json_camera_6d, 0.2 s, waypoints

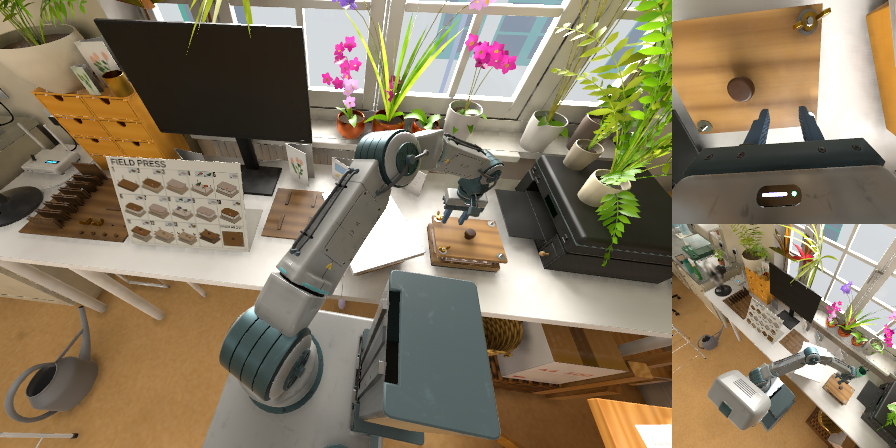R 384 -13 857, 0 60 80, -99 -10 8, 42. Base. Head -80 53. Camera 774, 0 -61 -79
{"arm": {"position": [0.384, -0.013, 0.857], "rotation": [-0.124, 0.794, -0.596, -0.992, -0.099, 0.075], "gripper": 0.042}, "base": [0.000, 0.000, 0.000], "head": [-1.400, 0.919]}

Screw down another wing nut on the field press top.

{"arm": {"position": [0.362, -0.019, 0.860], "rotation": [-0.121, 0.790, -0.601, -0.993, -0.097, 0.073], "gripper": 0.042}, "base": [0.000, 0.000, -0.001], "head": [-1.400, 0.919]}
